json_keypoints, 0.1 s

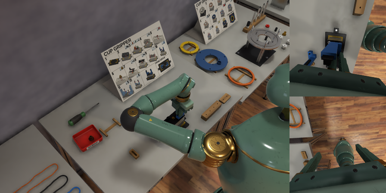R 330 -359 233, 0 0 -100, -77 -64 0, 110. L 397 235 125, 0 0 -100, -92 -39 0, 8. Base. Camera -325 598 1184, 62 -17 -76, -26 -97 0
{"right": {"points": [330.0, -359.6, 352.8, 379.4, -317.6, 232.7, 279.9, -401.3, 232.8]}, "left": {"points": [397.2, 234.7, 244.8, 384.6, 229.3, 124.8, 410.2, 240.3, 124.8]}, "base": [0.0, 0.0, 0.000]}

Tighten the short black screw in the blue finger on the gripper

{"right": {"points": [330.3, -359.9, 352.6, 379.7, -317.8, 232.5, 280.2, -401.4, 232.6]}, "left": {"points": [398.0, 235.6, 246.4, 380.3, 223.6, 126.3, 415.8, 247.7, 126.4]}, "base": [-0.1, 0.1, 0.000]}
